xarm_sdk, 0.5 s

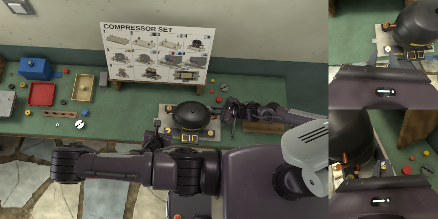R 430 71 59, 25 70 -67, 95 -33 1, 12. L 291 305 130, 56 -10 -82, -17 -98 0, 32. Base. Camera -15 275 1339, 32 2 -95, 5 -100 0
right.set_servo_cartesian([430.3, 71.3, 59.1, 179.5, -48.2, 71.3])
right.set_gripper_position(91)
left.set_servo_cartesian([291.5, 305.3, 129.6, 179.7, -34.9, -9.8])
left.set_gripper_position(250)
base.move(0.0, 0.0, 0.0)

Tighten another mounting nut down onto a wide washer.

right.set_servo_cartesian([431.6, 72.4, 59.4, 179.6, -48.1, 71.3])
right.set_gripper_position(207)
left.set_servo_cartesian([291.7, 305.2, 129.6, 179.7, -34.9, -9.8])
base.move(-0.1, 0.0, 0.0)
